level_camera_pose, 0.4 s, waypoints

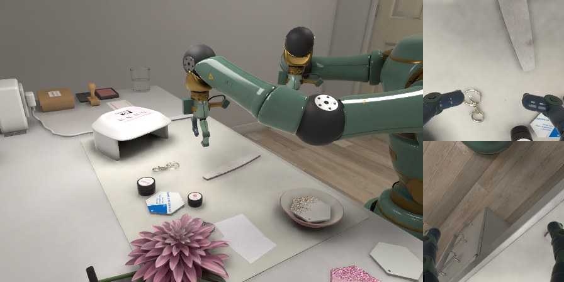R 209 255 756, 0 100 0, -24 0 -97, 83, tips 0 -50 96, 0 49 97. L -20 281 613, 0 100 0, 33 0 -95, 41, tips 0 26 84, 0 -26 85. Camera 350, 1 41 91, 100 -2 0
R552564439500600500476500403083t500500500i500500500 L495570403500600500533500405041t500500500i500500500

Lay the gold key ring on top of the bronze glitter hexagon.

R553572439500600500476500403083 L495570403501600500533500406041
